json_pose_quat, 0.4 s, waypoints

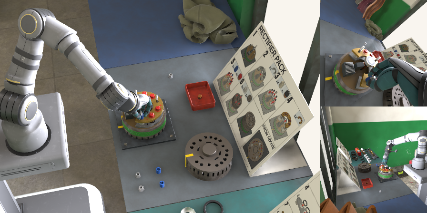R 431 -50 114, 0 1 -100, 82 57 0, 7, tips 12 30 104, 20 50 105, 5 49 105. Base. Camera 315 -1001 1279, 12 64 -76, 98 -21 -2
{"arm": {"position": [0.431, -0.050, 0.114], "rotation": [0.002, -0.466, -0.885, -0.002], "gripper": 0.007, "thumb": [0.012, 0.030, 0.104], "index": [0.020, 0.050, 0.105], "middle": [0.005, 0.049, 0.105]}, "base": [0.000, 0.000, 0.000]}

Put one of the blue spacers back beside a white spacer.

{"arm": {"position": [0.432, -0.050, 0.113], "gripper": 0.008, "thumb": [0.012, 0.029, 0.104], "index": [0.019, 0.051, 0.105], "middle": [0.005, 0.050, 0.105]}}
